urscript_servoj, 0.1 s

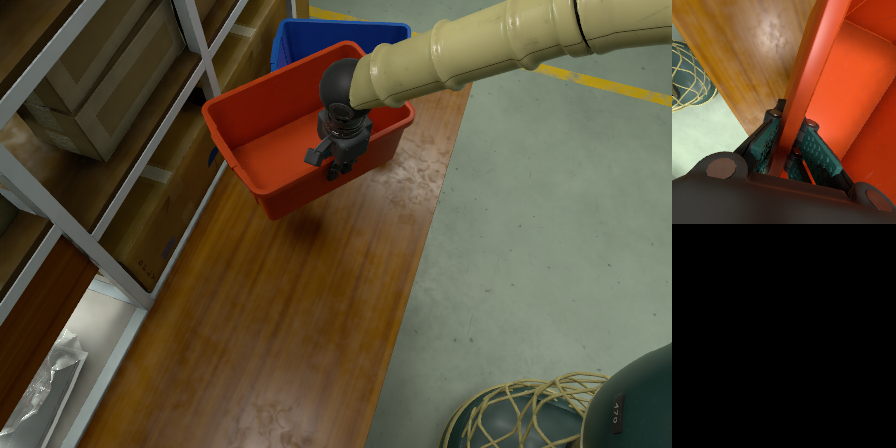R joints 152 2 -1 103 -6 -44 131, 753 -260 315, 9 -6 -99, 77 -62 10, 2. Torso joints 690. Camera 587 238 1109, 15 -43 -89, -94 -33 0
servoj([2.6567, 0.0306, -0.0197, 1.7946, -0.1056, -0.7741, 2.2880])
rq_move(250)
set_torso([0.690])

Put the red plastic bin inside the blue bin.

servoj([2.6352, 0.0427, -0.0838, 1.7505, -0.0992, -0.7958, 2.3393])
rq_move(255)
